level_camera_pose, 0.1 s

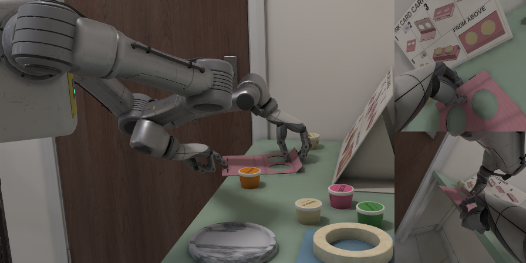R -3 548 1513, 32 94 14, 87 -35 35, 0, tips 27 85 102, 31 119 131, 5 44 71, -11 41 63. L 245 514 1568, 0 100 0, -100 0 5, 18, tips 17 -40 135, 25 -75 136, 6 -74 136, -11 -76 132. Base. Camera 1334, -2 26 97, 100 6 0
R499637628532594514587465535000t500500500i500500500m500500500r500500500 L561629642500600500400500505018t500500500i500500500m500500500r500500500 B500500500

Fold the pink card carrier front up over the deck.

R499638628531594513587466536000i499494502m500500499 L562629642501600500400501504002t501489495i499506498m500503499r500504499
